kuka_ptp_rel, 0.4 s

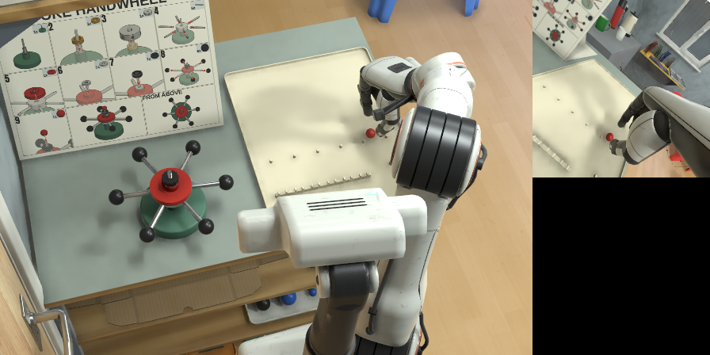R joints 35 13 119 45 35 -94, 561 -218 962, 0 0 -100, 99 13 0, 16, tips 21 40 176, 21 93 178, 9 62 106, -14 57 94, -30 56 85. Torso joints 540. Base. Camera -352 344 2333, 51 -19 -84, -30 -95 3

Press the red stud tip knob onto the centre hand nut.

PTP_REL {A1 -0.04, A2 0.41, A3 -0.07, A4 0.18, A5 -0.24, A6 -0.16}
